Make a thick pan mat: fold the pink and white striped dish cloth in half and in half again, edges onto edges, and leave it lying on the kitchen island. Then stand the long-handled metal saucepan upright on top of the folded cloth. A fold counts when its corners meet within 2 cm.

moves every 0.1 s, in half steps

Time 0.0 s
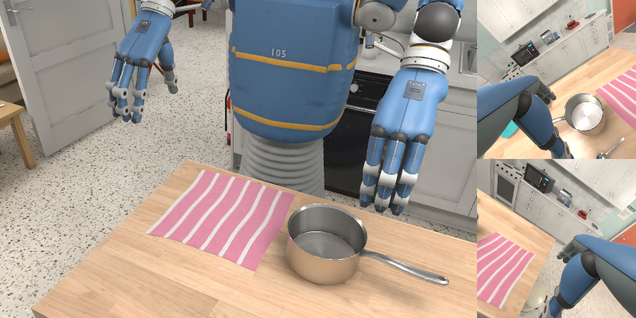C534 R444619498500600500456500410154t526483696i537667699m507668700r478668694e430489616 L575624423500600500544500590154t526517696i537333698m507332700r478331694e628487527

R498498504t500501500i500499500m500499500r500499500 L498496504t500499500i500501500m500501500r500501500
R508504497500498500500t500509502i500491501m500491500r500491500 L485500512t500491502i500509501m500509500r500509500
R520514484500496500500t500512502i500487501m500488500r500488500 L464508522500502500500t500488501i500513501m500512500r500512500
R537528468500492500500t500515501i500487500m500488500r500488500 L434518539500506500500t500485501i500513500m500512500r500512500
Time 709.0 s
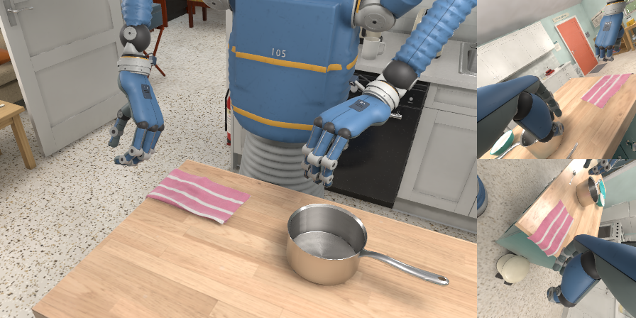C534 R418656495442580484568537437050t527537698i537613699m507613700r478614694e443500585 L551648457470593477572538558017t526447698i537404700m507404700r478403694e652508510

R460498520501506508500e488510497
R463500526503506508500e487510495
R465504530505506508500e489510495
R467506534507506507500e491510493
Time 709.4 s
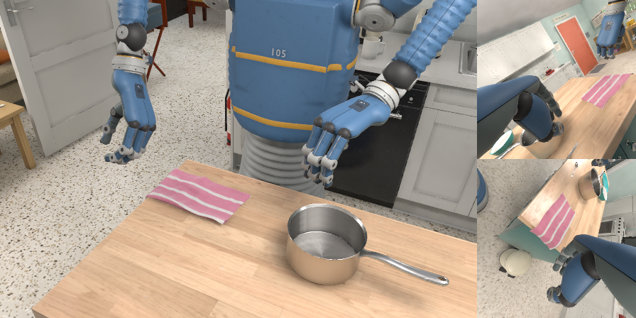C534 R411656497438578487564540435050t527537698i537613699m507613700r478614694e439500587 L551648457470593477572538558017t526447698i537404700m507404700r478403694e652508510

R472508537511506507500e487512493
R476510541513506505500e476516499
R480512540512504503500e468518501
R486512538512502499500e464520504
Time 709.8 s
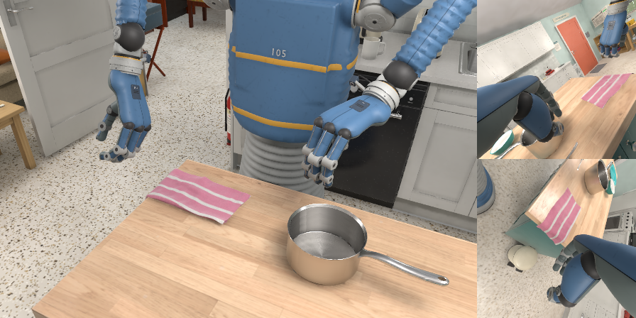C534 R407657503436576493561546435050t527537698i537613699m507613700r478614694e440500587 L551648457470593477572538558017t526447698i537404700m507404700r478403694e652508510

R490512535512502497500e468518501
R495510531514502497500e472518499
R501510528514502495500e476518497
R506510523511500493500e481518494
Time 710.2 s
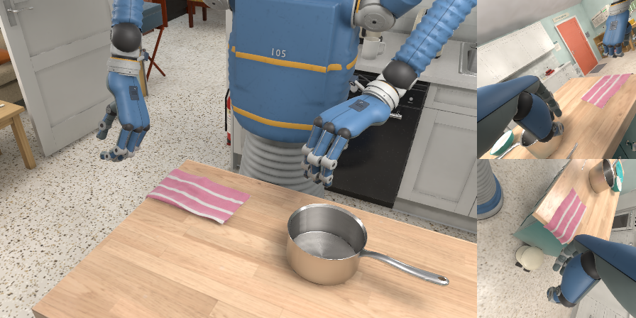C534 R406659508437578499561549438050t527537698i537613699m507613700r478614694e437501588 L551648457470593477572538558017t526447698i537404700m507404700r478403694e652508510

R510510523509498491500e485516492
R512508521509498491500e487516491
R514508517509498489500e487516489
R517506512507498489500e487516489
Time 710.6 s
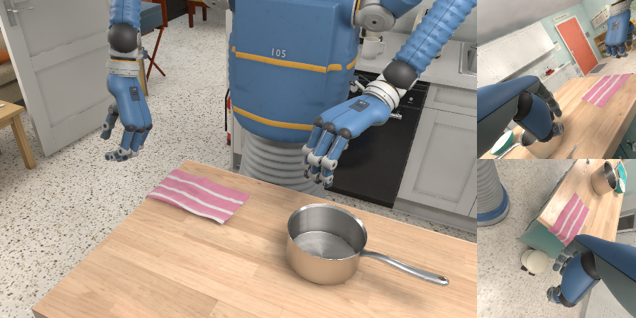C534 R408661511440580502564550441050t527537698i537613699m507613700r478614694e436502588 L551648457470593477572538558017t526447698i537404700m507404700r478403694e652508510

R521506508507496487500e489516489
R523504506503496488500e491516489
R524504503503494486500e491516489
R526502501501494486500e491516489
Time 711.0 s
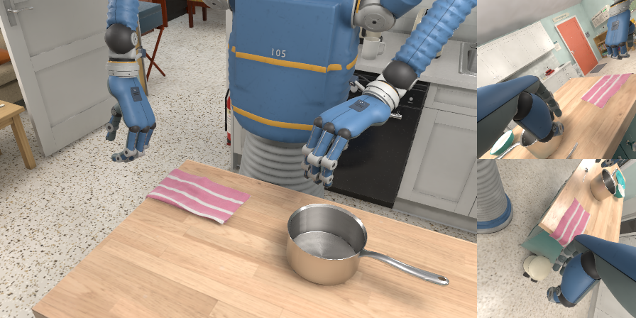C534 R412663512446584504569547445050t527537698i537613699m507613700r478614694e435503587 L551648457470593477572538558017t526447698i537404700m507404700r478403694e652508510

R526502497501494486500e491516489
R525500493499496486500e493516489
R525498491497496486500e493516489
R525496489495496486500e493514489
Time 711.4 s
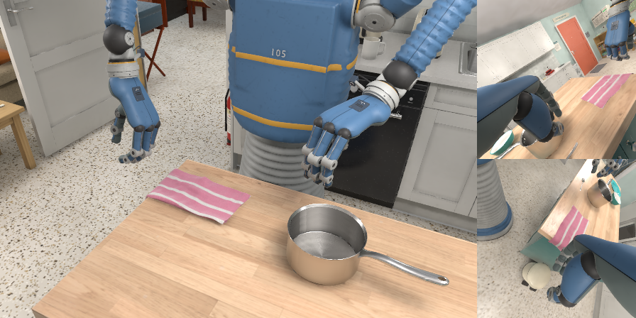C534 R416663511452588502574541447050t527537698i537613699m507613700r478614694e434503587 L551648457470593477572538558017t526447698i537404700m507404700r478403694e652508510

R525496487495494486500e493514489
R523496488495496486500e493514487
R521494486495496488500e495514486
R519494486493496489500e495514488
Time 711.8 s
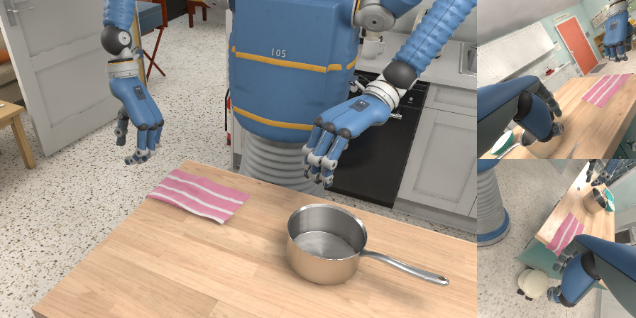C534 R421663508459591498578534448050t527537698i537613699m507613700r478614694e434504587 L551648457470593477572538558017t526447698i537404700m507404700r478403694e652508510

R518494484493496491500e495514488
R515494486493496491500e495514488
R513492487493498493500e497512488
R511492489493498493500e497512488
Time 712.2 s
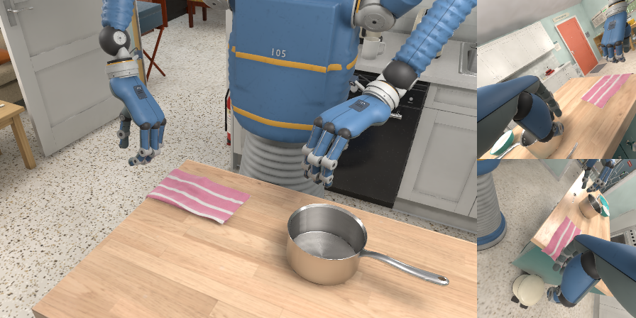C534 R424663505463593494581529448050t527537698i537613699m507613700r478614694e433504586 L551648457470593477572538558017t526447698i537404700m507404700r478403694e652508510

R509494489493498495500e497512488
R507494491e497512488
R505494493496498496500e499512488
Re499512488
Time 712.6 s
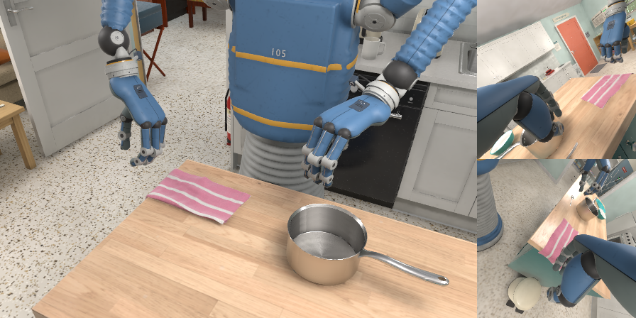C534 R425662503465593492582526448050t527537698i537613699m507613700r478614694e433505586 L551648457470593477572538558017t526447698i537404700m507404700r478403694e652508510

R502496500
hold
hold
R496502502497498490500
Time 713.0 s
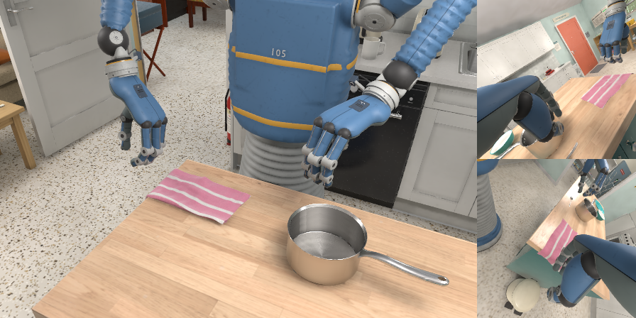C534 R426662502466594491582524448050t527537698i537613699m507613700r478614694e433505586 L551648457470593477572538558017t526447698i537404700m507404700r478403694e652508510

R492506505496496480500
R488514505495494468500
R483520508496494458500
R481524508493494452500
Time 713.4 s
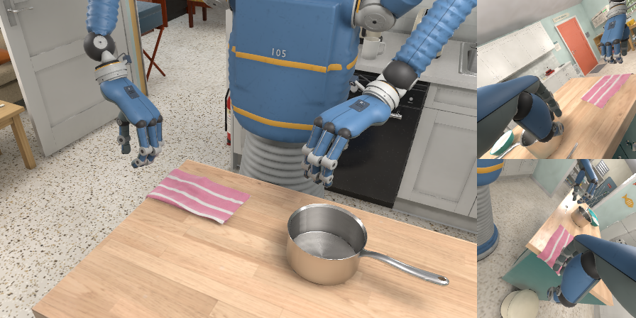C534 R425664502482598488587510451050t527537698i537613699m507613700r478614694e421511590 L551648457470592477572538558017t526447698i537404700m507404700r478403694e652508510

R481526508493492450500
R481526508493492450500e393620519
R481526508493492450500e408626510
R481526508493494450500e422632502
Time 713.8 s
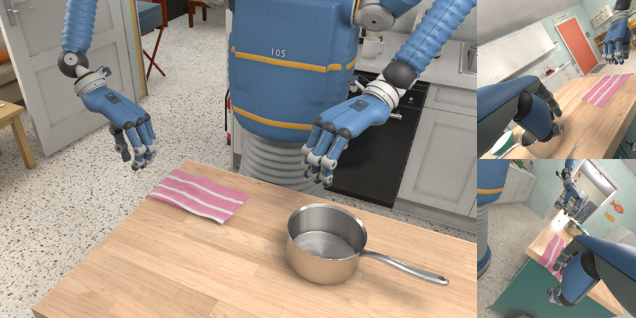C534 R424668503510598484588484455050t527537698i537613699m507613700r478614694e403527595 L551648457470592476572538558017t526447698i537404700m507404700r478403694e652508510

R481528508493494450500
R483532506491494451500
R485532506489494453500
R490536505485496453500
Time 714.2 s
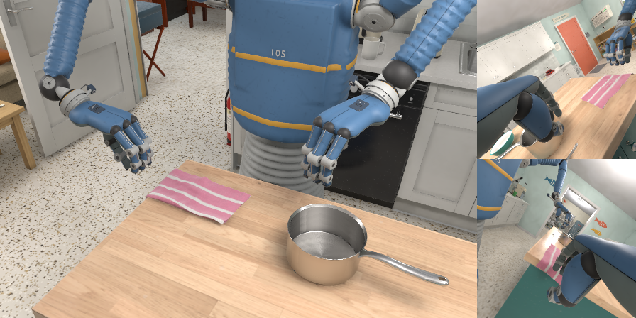C534 R423673503536591481582459460050t527537698i537613699m507613700r478614694e393548596 L551648457470592476572538558017t526447698i537404700m507404700r478403694e653508510

R494538505481500454500
R498540504479502454500
R500540502477502454500
R502542502477502456500
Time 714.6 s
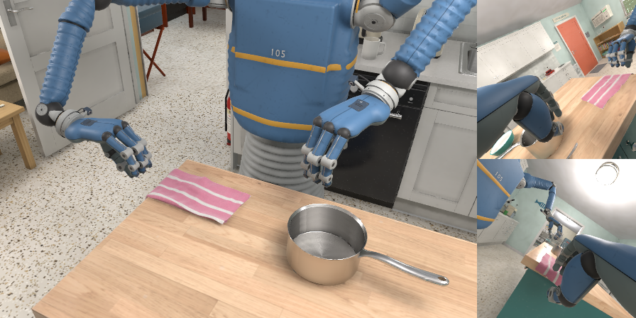C534 R423678503558577472569436467050t527537698i537613699m507613700r478614694e387571597 L551648457470593476572538558017t526447698i537404700m507404700r478403694e653508510

R504542502477502456500
R506544501477502456500
R506542501477502456500
R506538501482502462500
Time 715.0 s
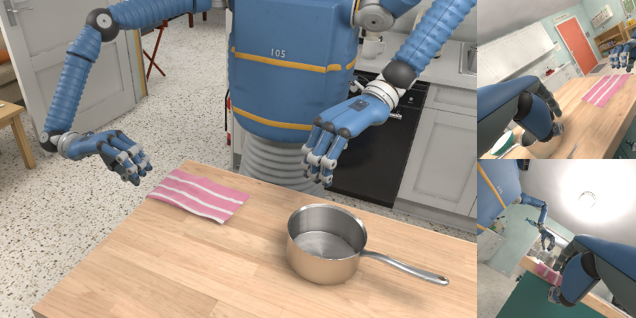C534 R424684502574557464551418476050t527537698i537613699m507613700r478614694e389596595 L551648457470593476572538558017t526447698i537404700m507404700r478403694e652508510

R508530503487502471500
R508518503492504483500
hold
hold
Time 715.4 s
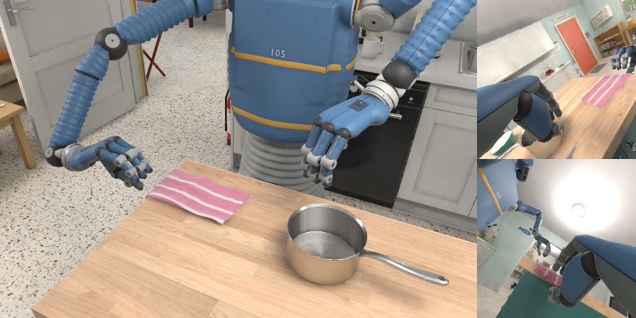C534 R425687502579547461542412479050t527537698i537613699m507613700r478614694e394612593 L551648457470593477572538558017t526447698i537404700m507404700r478403694e652508510

hold
R502496502
hold
L488498505502498498500t500509500i500491500m500491500r500491500
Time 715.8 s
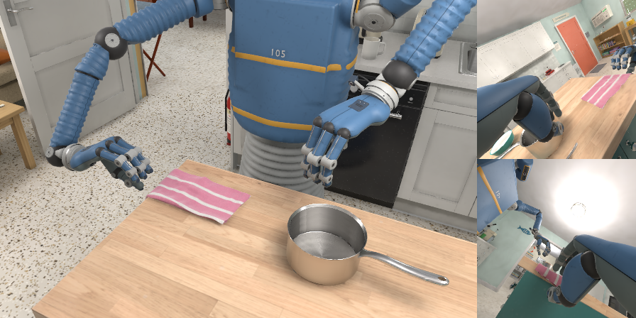C534 R425687502579547461542412479050t527537698i537613699m507613700r478614694e394611594 L551648457470593477572538558017t526447698i537404700m507404699r478403694e652508510

L463500512504494496500t500516500i500483500m500483500r501487500
L430500521507488491500r500486500e373466481
L398500529511484487500e343464482
L377502537512482485500r500496500e332468487
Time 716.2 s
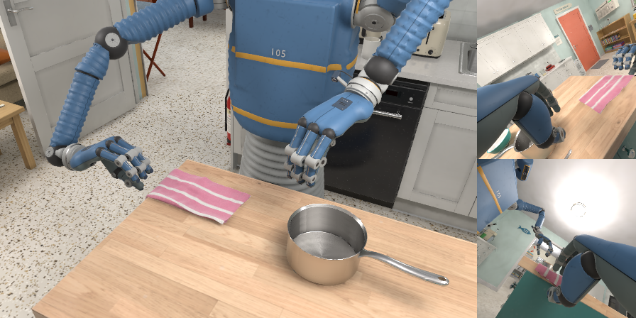C534 R425687502579547461542412479050t527537698i537613699m507613700r478614694e394611594 L541649460476595479570532564049t526462698i537388700m507387700r478387694e639504509

L367502540514480484500e328476494
L364504542514480484500e331484502
L364504542514480484500e338492507
L364508544515482486500e333498517
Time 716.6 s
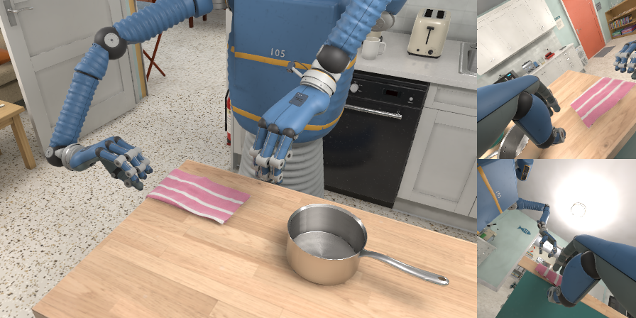C534 R425687502579547461542412479050t527537698i537613699m507613700r478614694e394611594 L520650466488598486564519574050t526463698i537387700m507387700r478386694e612499510

R504494502 L366512542513482489500e323500535
L367518540511484493500e314506550
L369524536510484495500e311514560
L369528534508484497500e314524568
